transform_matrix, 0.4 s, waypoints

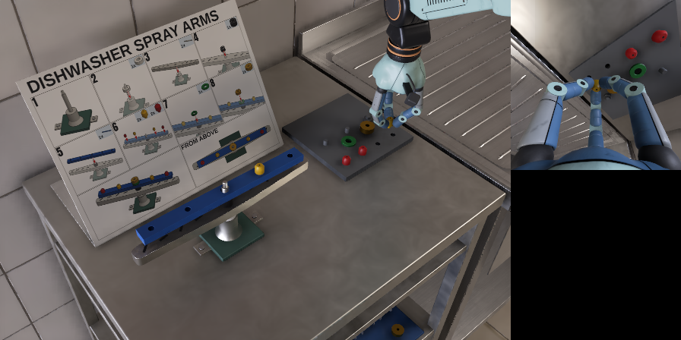R 567 -61 62, 0 0 -100, 78 62 0, 10, tips 0 -12 146, 12 7 146, -12 7 146. Camera -117 537 775, 66 -29 -70, -42 -91 -2
matrix: -0.623 0.782 0.001 0.567 0.782 0.623 -0.003 -0.061 -0.002 -0.001 -1.000 0.062; gripper: 0.010; thumb: 0.000 -0.012 0.146; index: 0.012 0.007 0.146; middle: -0.012 0.007 0.146

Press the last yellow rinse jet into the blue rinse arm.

matrix: -0.561 0.828 0.000 0.550 0.828 0.561 0.002 0.018 0.001 0.001 -1.000 0.116; gripper: 0.000; thumb: 0.000 0.003 0.137; index: -0.007 -0.004 0.133; middle: 0.007 -0.003 0.134
